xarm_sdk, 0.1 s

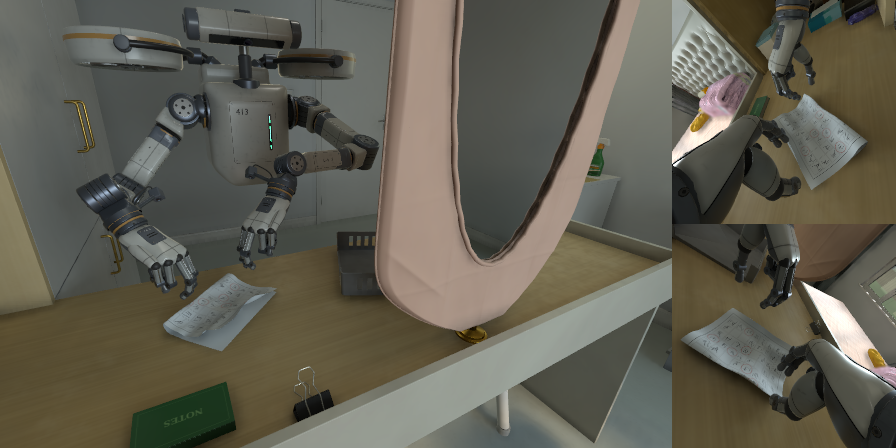R 455 -263 80, 3 3 -100, 69 73 4, 35, tips 15 22 124, 24 72 125, 6 72 125, -10 41 66, -21 39 60. L 439 -87 106, 1 -3 -100, -61 80 -3, 54, tips 15 -12 124, 24 -82 126, 6 -82 125, -10 -40 66, -21 -39 59. Camera 1089 -229 438, -83 43 -36, 45 89 2
right.set_servo_cartesian([455.4, -263.5, 79.7, 177.7, 0.2, 136.7])
right.set_gripper_position(314)
right.move_thumb(15.1, 21.8, 124.3)
right.move_index(23.7, 72.4, 125.3)
right.move_middle(6.4, 72.1, 125.2)
right.move_ring(-9.8, 40.6, 66.0)
right.move_little(-20.9, 38.9, 59.6)
left.set_servo_cartesian([438.7, -87.2, 106.4, -178.4, -0.4, -142.8])
left.set_gripper_position(482)
left.move_thumb(14.9, -12.2, 124.3)
left.move_index(23.6, -81.5, 125.6)
left.move_middle(6.4, -81.7, 125.2)
left.move_ring(-10.1, -40.5, 65.6)
left.move_little(-21.3, -39.3, 59.2)

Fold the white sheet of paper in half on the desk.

right.set_servo_cartesian([451.5, -264.9, 84.7, 177.9, 0.0, 136.8])
right.set_gripper_position(319)
right.move_thumb(15.2, 22.2, 123.9)
right.move_index(23.7, 72.6, 125.2)
right.move_middle(6.4, 72.3, 125.2)
right.move_ring(-9.8, 40.6, 65.5)
right.move_little(-20.6, 39.0, 59.7)
left.set_servo_cartesian([438.6, -87.2, 106.0, -178.4, -0.4, -142.8])
left.set_gripper_position(480)
left.move_thumb(15.0, -11.9, 124.3)
left.move_middle(6.5, -81.4, 125.2)
left.move_ring(-10.1, -40.4, 65.2)
left.move_little(-21.0, -39.3, 59.1)
